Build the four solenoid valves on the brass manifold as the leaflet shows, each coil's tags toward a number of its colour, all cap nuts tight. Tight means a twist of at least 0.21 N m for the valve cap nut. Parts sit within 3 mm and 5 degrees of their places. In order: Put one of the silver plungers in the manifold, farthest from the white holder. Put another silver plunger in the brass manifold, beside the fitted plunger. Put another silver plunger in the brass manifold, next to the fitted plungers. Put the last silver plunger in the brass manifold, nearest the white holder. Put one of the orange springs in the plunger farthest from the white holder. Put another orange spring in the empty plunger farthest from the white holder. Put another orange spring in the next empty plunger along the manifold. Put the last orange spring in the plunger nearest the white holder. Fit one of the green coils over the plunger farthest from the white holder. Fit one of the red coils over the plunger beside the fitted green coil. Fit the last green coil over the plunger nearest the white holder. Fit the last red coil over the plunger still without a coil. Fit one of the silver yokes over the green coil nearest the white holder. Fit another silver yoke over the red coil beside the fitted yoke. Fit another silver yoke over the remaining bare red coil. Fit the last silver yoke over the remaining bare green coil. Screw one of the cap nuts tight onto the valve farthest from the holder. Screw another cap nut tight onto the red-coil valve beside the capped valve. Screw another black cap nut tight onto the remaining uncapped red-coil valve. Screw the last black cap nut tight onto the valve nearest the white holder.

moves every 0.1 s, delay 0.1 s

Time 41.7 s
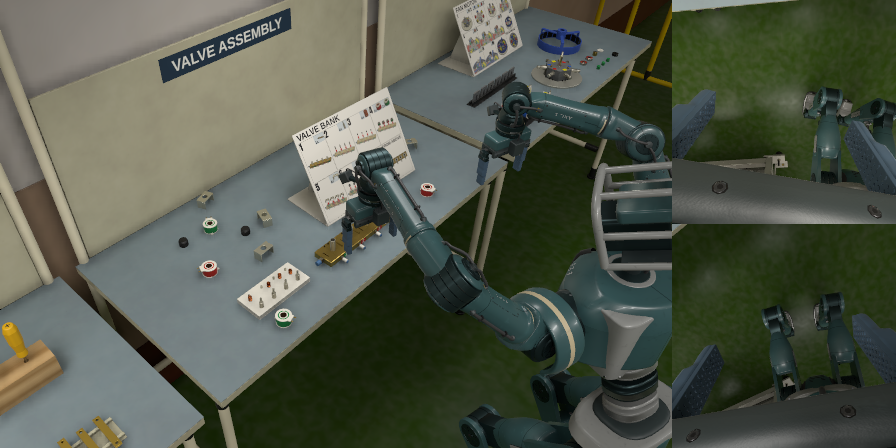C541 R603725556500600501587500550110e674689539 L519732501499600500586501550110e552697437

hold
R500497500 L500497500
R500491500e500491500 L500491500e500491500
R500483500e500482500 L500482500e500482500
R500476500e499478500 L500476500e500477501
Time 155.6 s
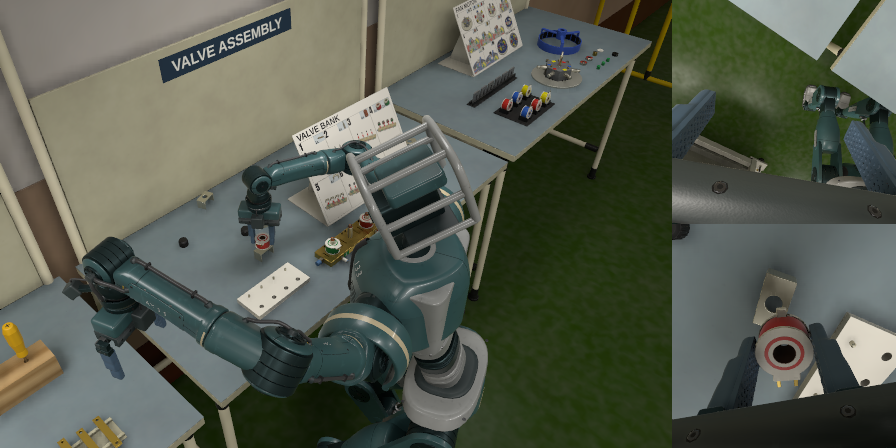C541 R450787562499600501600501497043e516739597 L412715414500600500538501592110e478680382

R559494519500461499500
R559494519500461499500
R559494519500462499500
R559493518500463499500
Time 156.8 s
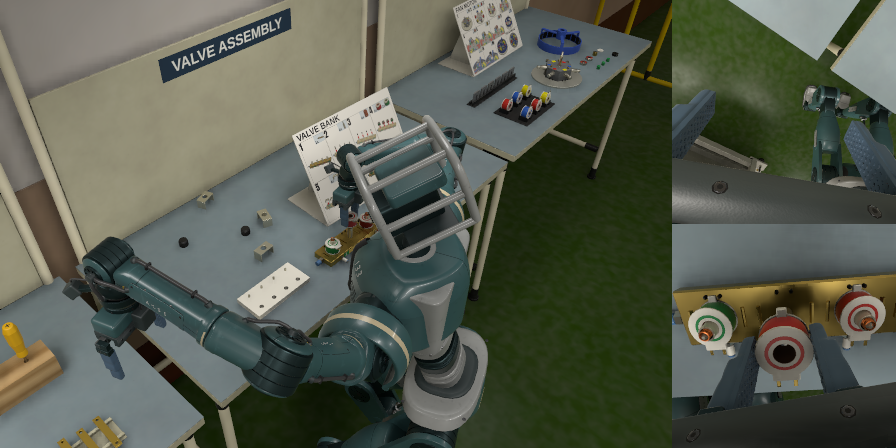C541 R509784580500600500555500583043e580735605 L412715414499600500538501592110e478680382

hold
R500503501500501500500
R500506501
R500507500
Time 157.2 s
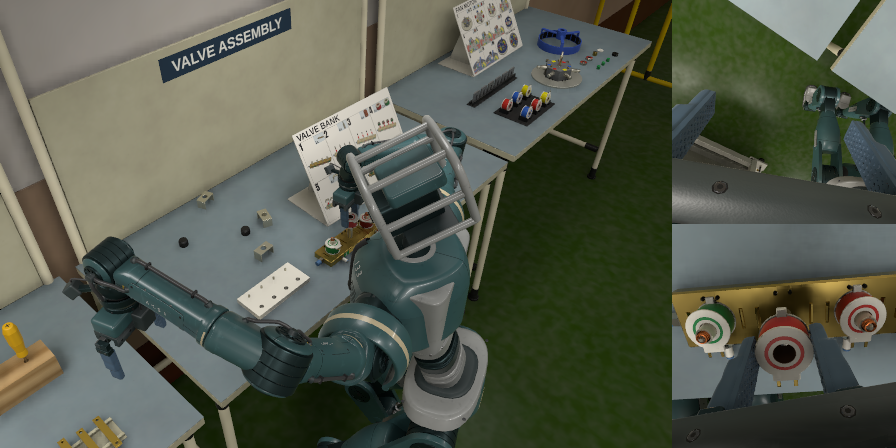C541 R509785580500600500556500583043e580735605 L412715414499600500538501592110e478680382

R500506500
R499504500
R499503501
R499501500
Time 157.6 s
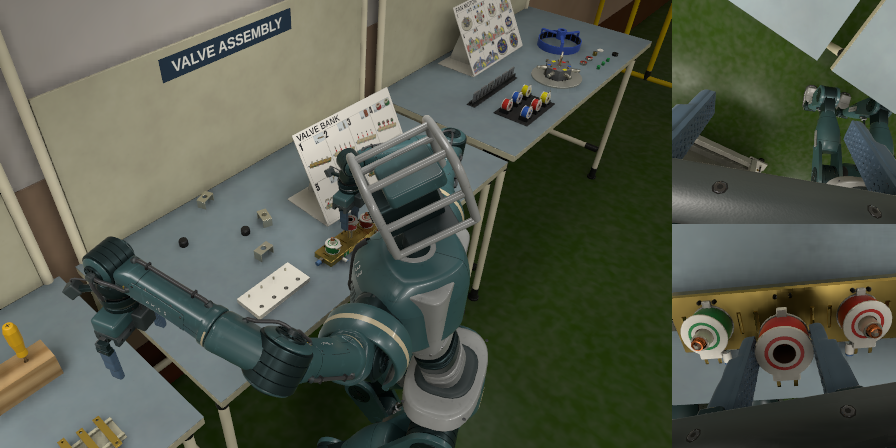C541 R509787580500600500556500583043e580735605 L412715414499600500538501592110e478680382

R500500498
R501501498
R502501499
R502501500
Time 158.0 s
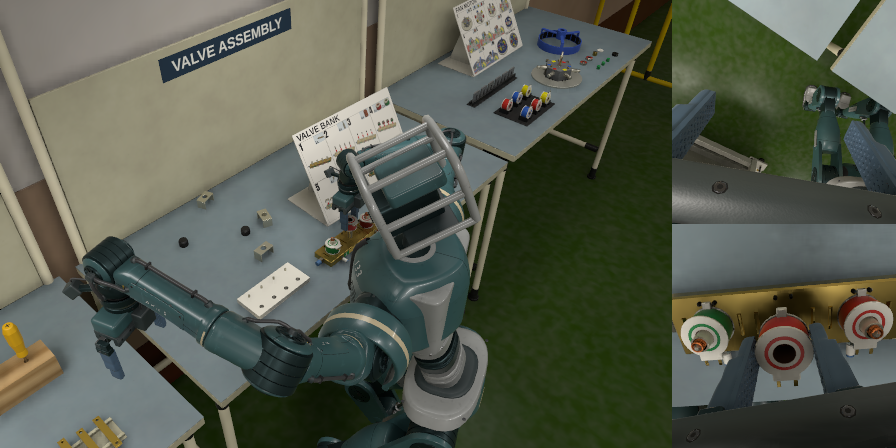C541 R509787580500600500556500583043e580735605 L412715414499600500538501592110e478680382

R501501501
R500502501500501500500
R499502500
hold
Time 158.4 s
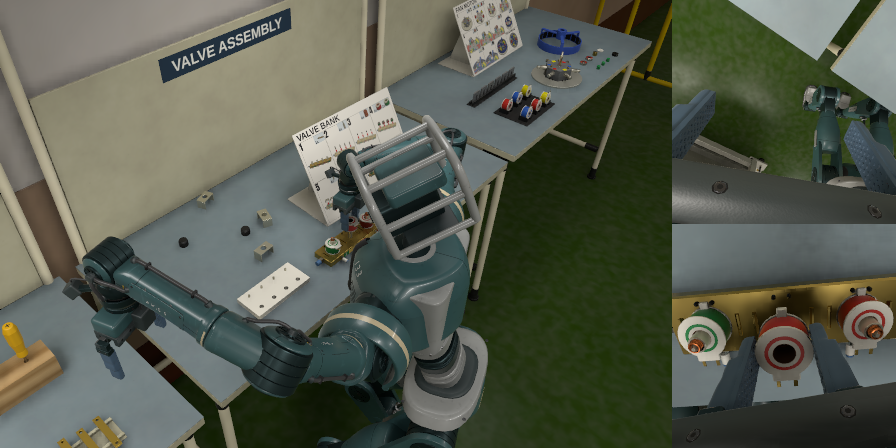C541 R509788580500600500556500583043e580735605 L412715414499600500538501592110e478680382

hold
hold
R500509500
R500518500
R500519500
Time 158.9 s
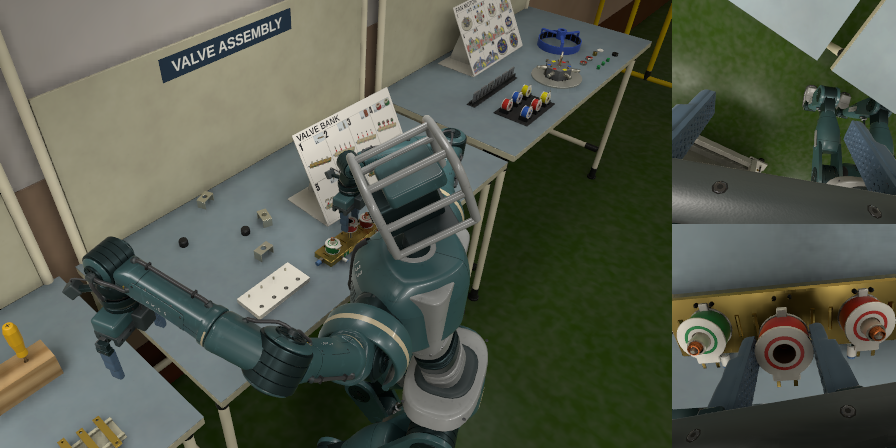C541 R509791580500600500556500583043e580736605 L412715414499600500538501592110e478680382

R499515500
R499509500
R499505501500500500511
hold
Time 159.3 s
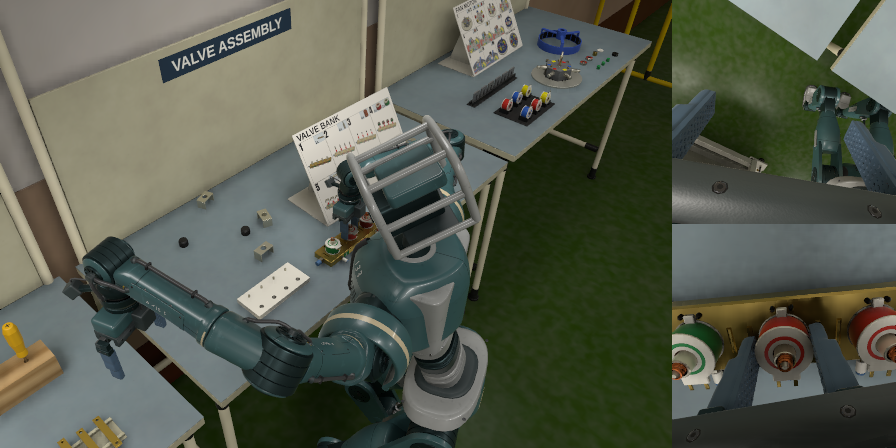C541 R509797580500600500556500583043e580736605 L412715414499600500538501592110e478680382

R500500500
hold
R500497500
R500487500
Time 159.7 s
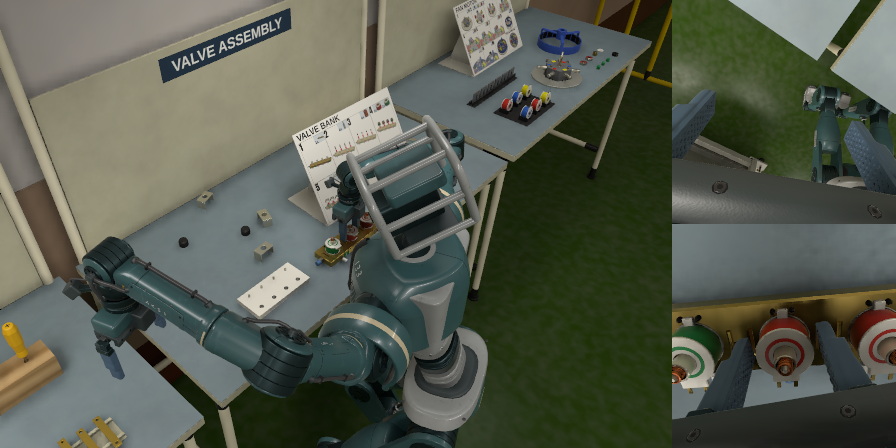C541 R509797580500600500556500583054e579736605 L412715414499600500538501592110e478680382

R498475499
R484473496
R466477492500501500515e459502510 Le500499500
R451487489500502500500e442502510
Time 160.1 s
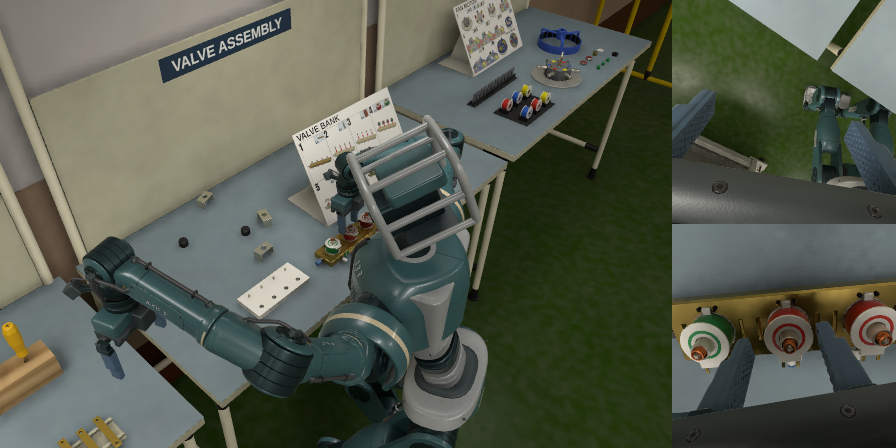C541 R504787579500600500557500582054e571737607 L412715414499600500538501592110e478680382

R444495487501502500500
R441500486500502500500
R440500486500502501500
R440500486500503501500
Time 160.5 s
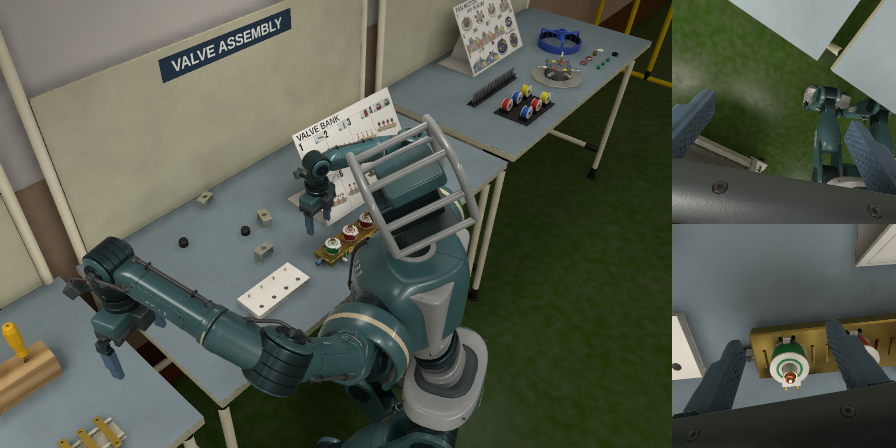C541 R480785574501600500559500581069e542739607 L412715414499600499538501592110e478680382

R441500486
R442504487500502501500
R446509488e452499478
R462515492e468502483
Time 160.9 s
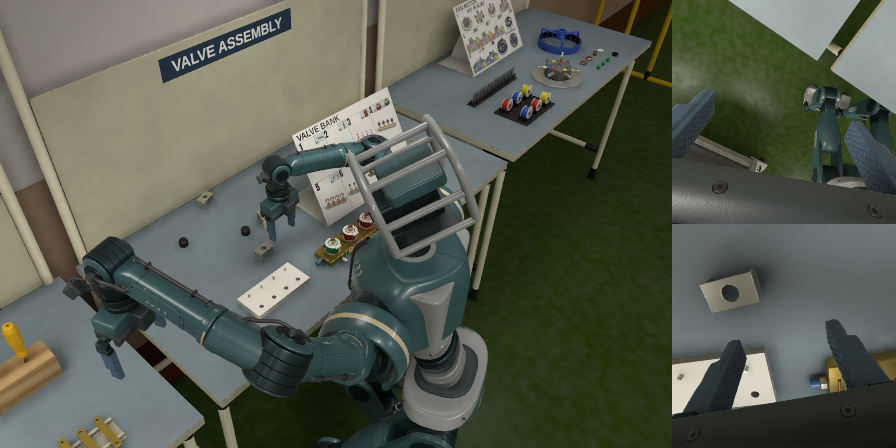C541 R455786568501600500562500578069e519739599 L412715414499600499538501592110e478680382

R479519496
R492515499500501501500
R498508500
hold
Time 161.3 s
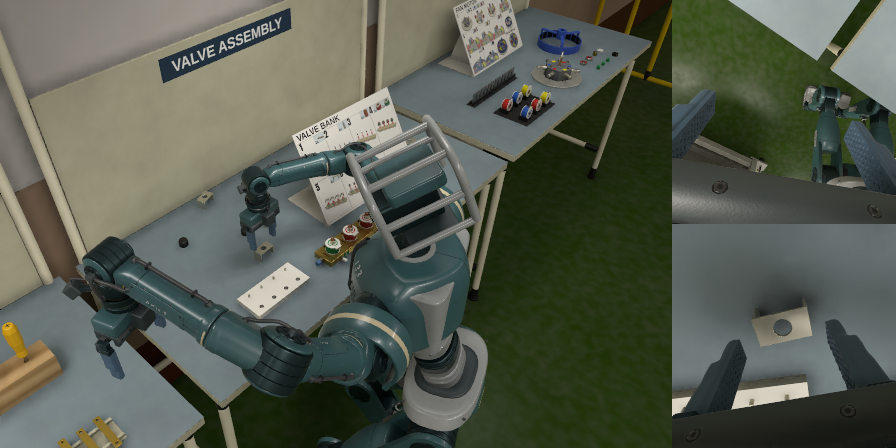C541 R446792566500600500563500578069e515742596 L412715414499600499538501592110e478680382

hold
hold
R499511500500498500500
R499521500
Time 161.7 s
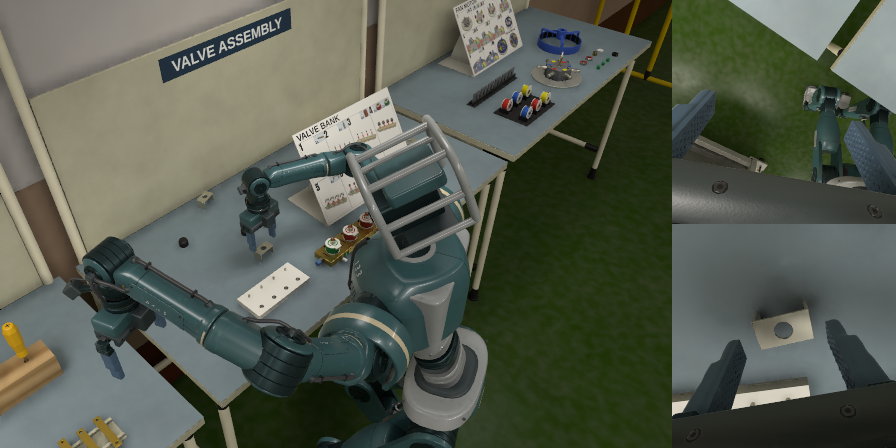C541 R446794566500600500562500579069e515742596 L412715414499600500538501592110e478680382

R500521500500499500500
R500514500500499500492
R500508500
R500504500500500500480
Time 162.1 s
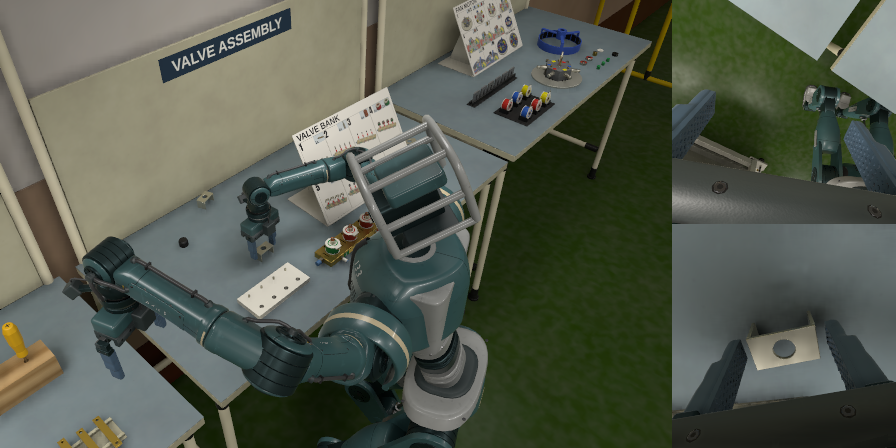C541 R446801566500600500561500580061e515746596 L412715414499600500538501592110e478680382

hold
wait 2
R500499500
R500493500
R502483500
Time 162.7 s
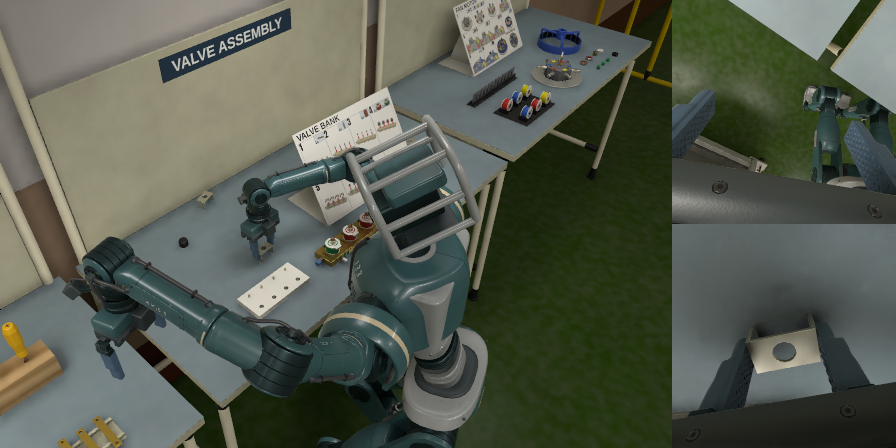C541 R446801566500600500561500579052e515745596 L412715414499600500538501592110e478680382

R514472500500501500500
R528466501500502500500
R544471502500503500500e534486519
R556479501500503500500e543489520
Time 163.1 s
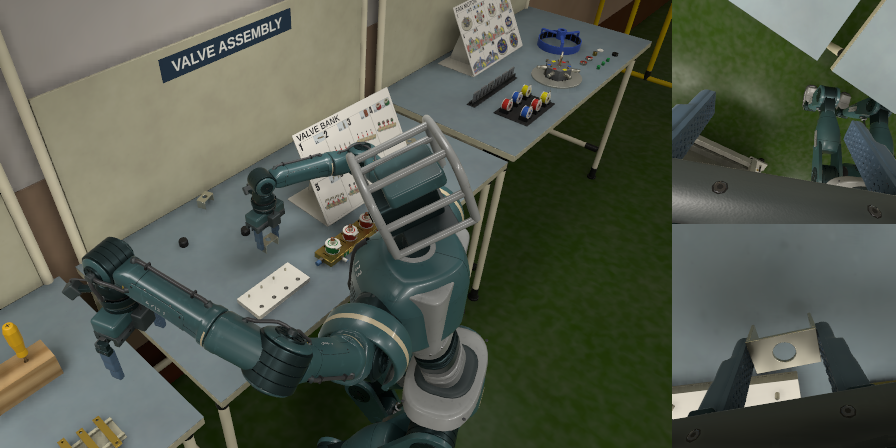C541 R454789566499600500562500578052e523740601 L412715414499600500538501592110e478680382

R561485501500503499500e548492518
R562487501500503499500
R562491501500503499500
R559496500500503499500
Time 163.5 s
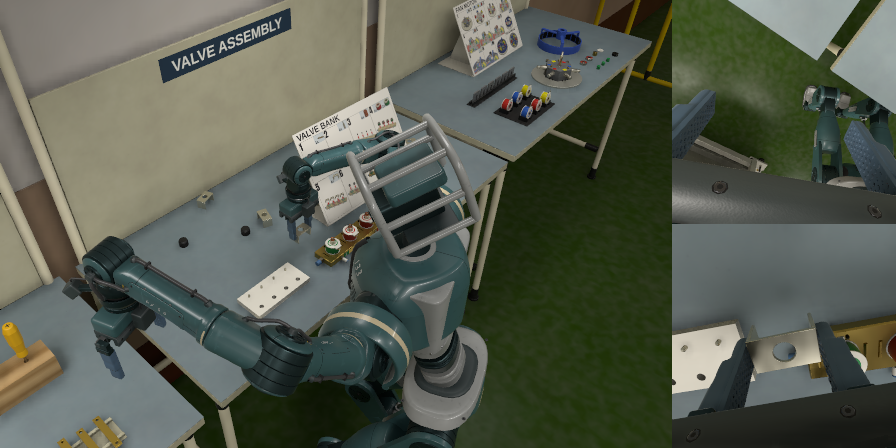C541 R480782566499600501566500575052e546737608 L412715414499600500538501592110e478679382

R543506500
R525514500
R511513500
R503507500
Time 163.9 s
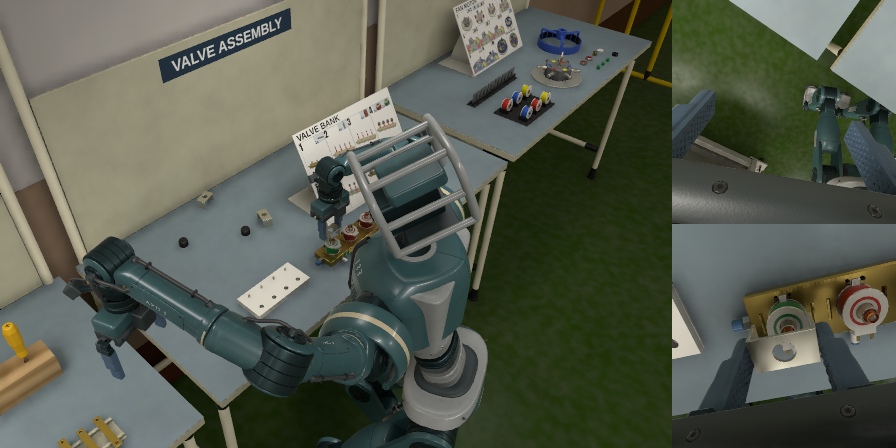C541 R496785566500600501567500574052e558738608 L412715414499600500538501592110e478680382

hold
hold
hold
R499506500
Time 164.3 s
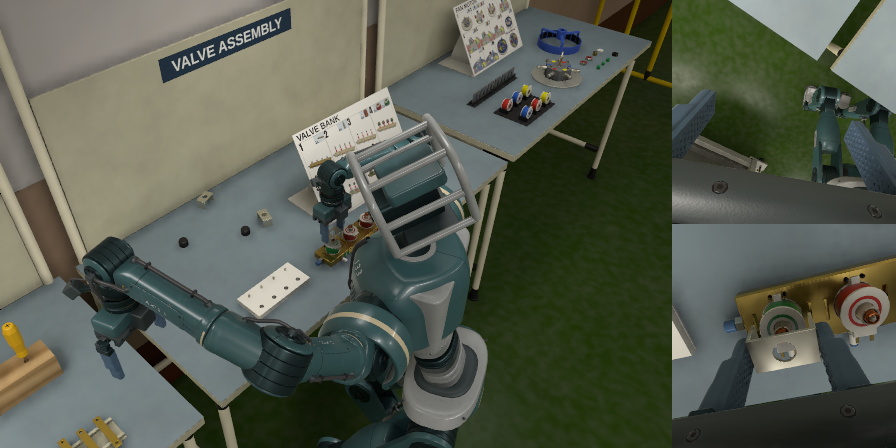C541 R496786566500600501567500574052e558738608 L412715414499600500538501592110e478680382

R499513500
R500514499
R500511499
R499507500
